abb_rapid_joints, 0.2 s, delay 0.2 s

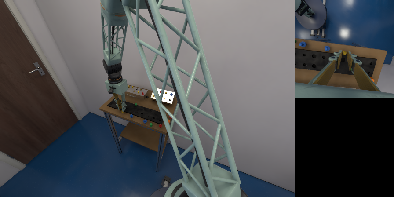R joints -13 31 114 0 35 58, 696 153 943, 0 0 -100, 71 71 0, 24. Torso joints 82. Base. Head -21 39. Camera 60 179 1523, 72 -28 -63, -36 -93 0
MoveAbsJ [-13.1,31.5,113.6,-0.4,35.1,58.5], vmax, fine, tool0;
g_MoveTo 24.4;
Set_torso [82.1];
Set_base [0.0,0.0,0.0];
Set_head [-21.0,39.1];

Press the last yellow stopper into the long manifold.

MoveAbsJ [-13.0,31.8,113.6,-0.2,34.8,58.2], vmax, fine, tool0;
Set_head [-20.9,39.1];
